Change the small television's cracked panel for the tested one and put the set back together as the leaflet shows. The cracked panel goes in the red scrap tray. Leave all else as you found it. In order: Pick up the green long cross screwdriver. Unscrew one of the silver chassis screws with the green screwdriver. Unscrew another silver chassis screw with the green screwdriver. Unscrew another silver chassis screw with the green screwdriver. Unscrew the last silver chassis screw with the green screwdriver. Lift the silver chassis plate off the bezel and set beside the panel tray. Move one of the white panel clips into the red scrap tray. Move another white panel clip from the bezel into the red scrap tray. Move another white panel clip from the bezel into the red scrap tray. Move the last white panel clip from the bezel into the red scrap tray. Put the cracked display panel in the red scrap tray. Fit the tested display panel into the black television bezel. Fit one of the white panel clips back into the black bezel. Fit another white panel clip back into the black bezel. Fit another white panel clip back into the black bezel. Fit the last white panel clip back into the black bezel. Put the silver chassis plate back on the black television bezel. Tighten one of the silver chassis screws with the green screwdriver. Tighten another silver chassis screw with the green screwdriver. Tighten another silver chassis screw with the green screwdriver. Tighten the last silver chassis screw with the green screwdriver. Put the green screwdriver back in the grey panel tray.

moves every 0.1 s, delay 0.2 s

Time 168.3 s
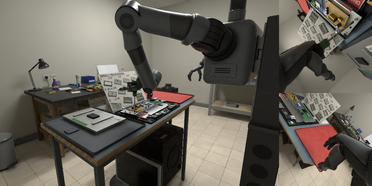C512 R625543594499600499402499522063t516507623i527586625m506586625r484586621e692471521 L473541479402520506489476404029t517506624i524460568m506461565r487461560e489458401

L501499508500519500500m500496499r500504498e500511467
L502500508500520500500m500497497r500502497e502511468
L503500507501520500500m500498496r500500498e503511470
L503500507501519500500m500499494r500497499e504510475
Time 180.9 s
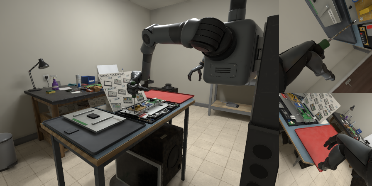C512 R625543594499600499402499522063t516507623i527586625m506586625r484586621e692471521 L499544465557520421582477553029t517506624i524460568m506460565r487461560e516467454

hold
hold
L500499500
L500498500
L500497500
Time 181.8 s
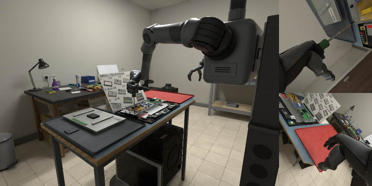C512 R625543594499600499402499522063t516507623i527586625m506586625r484586621e692470521 L499543465559519422580477555029t517506624i524460568m506460565r487461560e516467455

L500496500e503495500
L500496500e504496502
L500497500e503497501
L500497500
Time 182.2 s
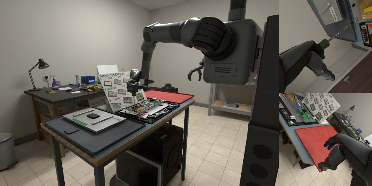C512 R625543594499600499402499522063t516507623i527586625m506586625r484586621e692471521 L499541465559520422580477555029t517506624i524460568m506460565r487461560e517465455

hold
hold
hold
L498499499500504500500e498497498
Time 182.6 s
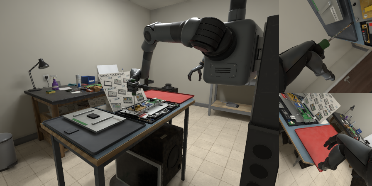C512 R625543594499600499402499522063t516507623i527586625m506586625r484586621e692471521 L499540465559519422580477555029t517506624i524460568m506460565r487461560e517464455

L496499497500509500500e496494496
L494500496501514500500e499491497
L494501496501518500500
L493500497500519500500
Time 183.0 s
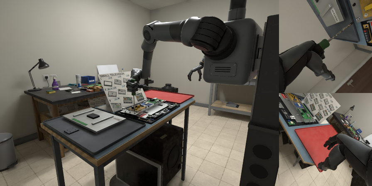C512 R625543594499600499402499522063t516507623i527586625m506586625r484586621e692470521 L497540464552519417585477548029t517506624i524460568m506460565r487461560e516463454

L493500498500519500500
L492500498500519500500
L492500498501519500500
L492500498501519500500
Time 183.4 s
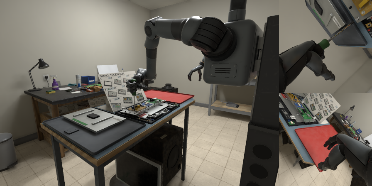C512 R625543594499600499402499522063t516507623i527586625m506586625r484586621e692471521 L493540462526519405595476521029t517506624i524460568m506460565r487461560e518458454

L491500499500518500500
L492500500500518500500
L492499500500519500500
L492499501501519500500e496488493
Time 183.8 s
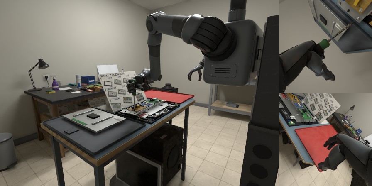C512 R625543594499600499402499522063t516507623i527586625m506586625r484586621e692471521 L488540462499519402597476494029t517506624i524460568m506460565r487461560e520453453

L492500501501519500500e494490492
L493500502500519500500e491493490
L493500503500519500500e490494489
L493500504501518500500e487496486
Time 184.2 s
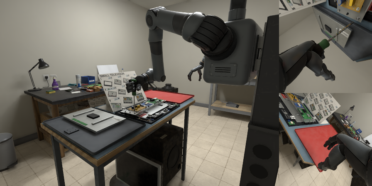C512 R625543594499600499402499522063t516507623i527586625m506586625r484586621e692470521 L484540462471519406591476467029t517506624i524460568m506460565r487461560e520448451

L493500504501518500500e483499483
L494500504500519500500e483500484
L494500504500519500500e485499485
L495501504500519500500e483502482
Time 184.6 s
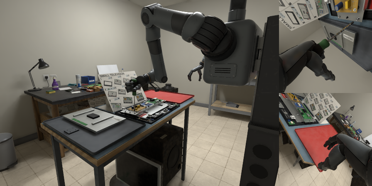C512 R625543594499600499402499522063t516507623i527586625m506586625r484586621e692471521 L480540465446520418578476442029t517506624i524460568m506460565r487461560e514446445

L495501505500519500500e481505479
L494500506500519500500e480506477
L494499506500519500500e480506476
L496500506500519500500e481507475
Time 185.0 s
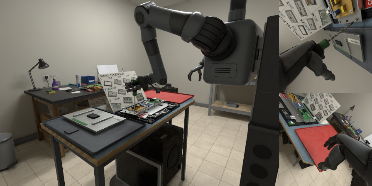C512 R625543594499600499402499522063t516507623i527586625m506586625r484586621e692471521 L477541468425520437558476422029t517506624i524460568m506461565r487461560e507447437

L497500507501518500500e483508474
L497499508500519500500e484508472
L496499509500519500500e485508470
L496500508500519500500e486509468
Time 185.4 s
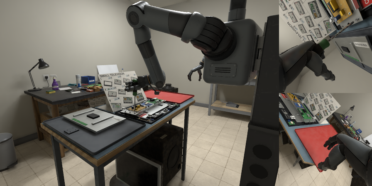C512 R625543594499600499402499522063t516507623i527586625m506586625r484586621e692471521 L474541472410520461534477409029t517506624i524460568m506461565r487461560e498450427

L497501507500519500500e487510466
L498500507500519500500e488510465
L498500507500519500500e490510463
L499500507500519500500e493510462
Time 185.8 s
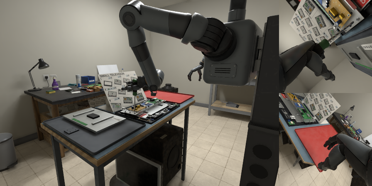C512 R625543594499600499402499522063t516507623i527586625m506586625r484586621e692471521 L473541477403520488507476403029t517506624i524460568m506461565r487461560e492454413

L499500507500518500500e495510464
L499499504500512500500e497506477
hold
L499500501
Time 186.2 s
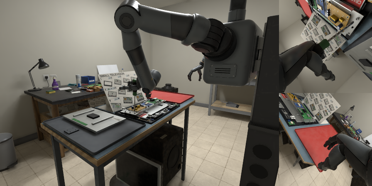C512 R625543594499600499402499522063t516507623i527586625m506586625r484586621e692471521 L473540481403519513482476405029t517506624i524460568m506461565r487462560e489459398

hold
hold
hold
L501500503501508500500e500505485
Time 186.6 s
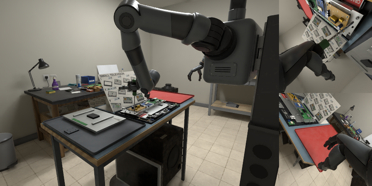C512 R625543594499600499402499522063t516507623i527586625m506586625r484586621e692470521 L473540481403519515480476405029t517506624i524460568m506461565r487462560e489459396

L502500506501516500500e500510471
L502501506500519499500e501512466
L502500506500519500500e502511468
L504500506500520500500e503511471
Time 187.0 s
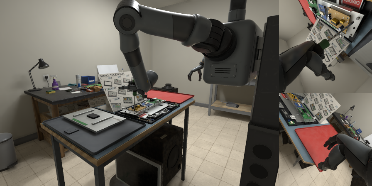C512 R625543594499600499402499522063t516507623i527586625m506586625r484586621e692471521 L473540484406519530466477409029t517506624i524460568m506461565r487462560e489461390

L505500506500520500500e504507477
L505500505500519500500
L505500505499519499500
L505500506499520499500
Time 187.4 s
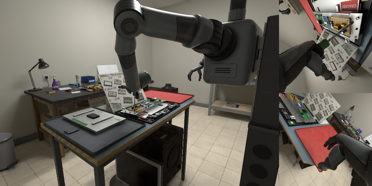C512 R625543594499600499402499522063t516507623i527586625m506586625r484586621e692471521 L476540488419519555442477422029t517506624i524460568m506461565r487462560e490465379

L504501506499519500500e500489507
L504500506499519500500
L506499506499519500500
L507500505499519499500
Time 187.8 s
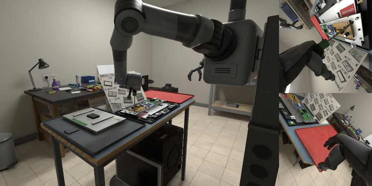C512 R625543594499600499402499522063t516507623i527586625m506586625r484586621e692471521 L479540491438519576422476442029t517506624i524460568m506461565r487462560e491464377

L507500503499519499500e499490518
L507501502499519500500e499494517
L508502501499519500500
L509501502499519500500
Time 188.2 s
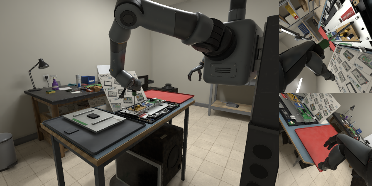C512 R625543594499600499402499522063t516507623i527586625m506586625r484586621e692471521 L483540494462519590409476467029t517506624i524460568m506461565r487462560e490457385

L509499502500519500500
L508499501500519500500
L508500500499518500500
L508500499499518500500
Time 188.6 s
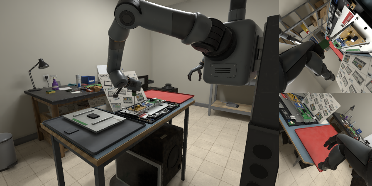C512 R625543594499600499402499522063t516507623i527586625m506586625r484586621e692471521 L488541494490519598403476494029t517506624i524460568m506461565r487462560e490456394

L508500499500519500500
L508501499500519500500
L508501499500519500500e501506524
L508500499500518500500e502506524
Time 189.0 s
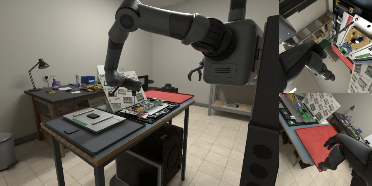C512 R625543594499600499402499522063t516507623i527586625m506586625r484586621e692471521 L492541494518520596405476522029t517506624i524460568m506461565r487462560e490457402

L508500498500518500500
L507500497500519500500
L506500496500519500500
L506500496500518500500
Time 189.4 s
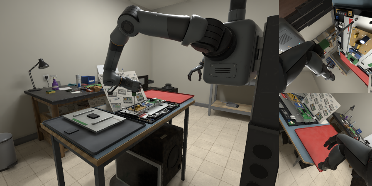C512 R625543594499600499402499522063t516507623i527586625m506586625r484586621e692471521 L497541493544520588415476548029t517506624i524460568m506461565r487462560e490460412

L506500495500518500500
L506500495500518500500e507508523
L505501495500516500500e509506525
L503500496500512500500e508504520
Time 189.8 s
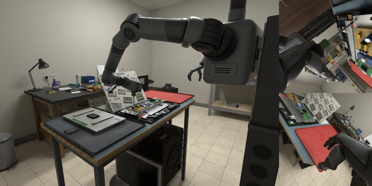C512 R625543594499600499402499522063t516507623i527586625m506586625r484586621e692471521 L500541490567520572432476570029t517506624i524460568m506461565r487462560e492464421

L502500497500508500500e506503514
L501500498500504500500
hold
hold
